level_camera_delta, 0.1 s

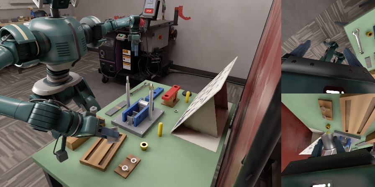R -93 395 430, 66 64 39, -74 50 45, 37. L -38 341 1214, 0 100 0, 22 0 -98, 110. Base. Camera 522, 1 49 87, 100 -1 0

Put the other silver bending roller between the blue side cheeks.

R502494515489490500463 L500500500 B500500500
